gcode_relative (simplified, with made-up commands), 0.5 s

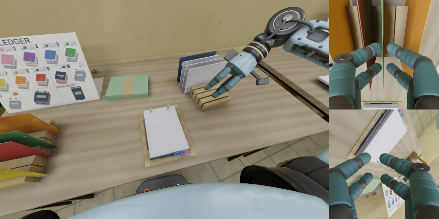R 365 -221 182, -19 68 -71, -66 45 60, 12, tips 18 -27 131, 19 1 127, -19 2 127, -19 -27 131. L 331 481 180, 0 0 -100, 100 4 0, 6, tips 18 11 131, 19 -11 131, -19 -12 131, -19 12 131. Base. Camera 124 -13 445, 59 -11 -80, -18 -98 0

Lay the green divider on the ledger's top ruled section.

T1 G91 G1 X27.4 Y-22.6 Z20.8 A-10.7 B-10.8 C12.0 S12.0
T2 G91 G1 X0.0 Y0.0 Z0.0 A0.0 B0.0 C0.0 S6.0
